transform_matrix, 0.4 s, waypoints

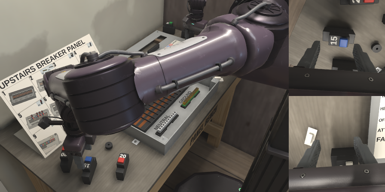R 365 -473 927, 0 0 -100, 98 -19 -1, 60. L 444 352 929, 0 0 -100, 32 -95 0, 60. Base. Camera 66 693 1572, 34 -68 -65, -90 -44 -1
right matrix: 0.189 0.982 -0.005 0.365 0.982 -0.189 0.004 -0.473 0.003 -0.005 -1.000 0.927; gripper: 0.060
left matrix: 0.948 0.318 0.003 0.444 0.318 -0.948 0.000 0.352 0.003 0.001 -1.000 0.929; gripper: 0.060
base: 0.000 0.000 0.000

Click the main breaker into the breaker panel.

right matrix: 0.198 0.980 0.002 0.362 0.980 -0.198 0.008 -0.567 0.008 0.000 -1.000 0.923
left matrix: 0.948 0.318 0.003 0.444 0.318 -0.948 -0.001 0.352 0.002 0.002 -1.000 0.929
